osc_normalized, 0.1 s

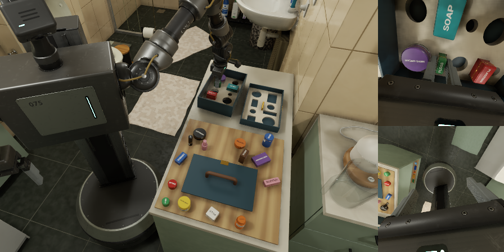R 371 -110 330, 0 0 -100, 0 -100 0, 110. L -160 649 40, 0 1 -100, 77 -63 -1, 21. Camera 741 224 868, -62 18 -77, 28 96 0

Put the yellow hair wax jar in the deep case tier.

[0.000, 0.000, 0.000, 0.000, 0.000, 0.000, -1.00, 0.000, 0.001, 0.018, 0.000, 0.000, 0.000, 0.45]
